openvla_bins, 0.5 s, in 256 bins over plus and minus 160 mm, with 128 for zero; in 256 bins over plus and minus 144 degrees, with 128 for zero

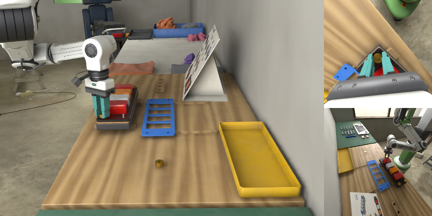R -206 17 1297, 3 94 35, -81 -19 56, 25. Base. Camera 533, -3 -94 -35

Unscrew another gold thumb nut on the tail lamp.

128 128 128 127 85 113 107 128 128 128
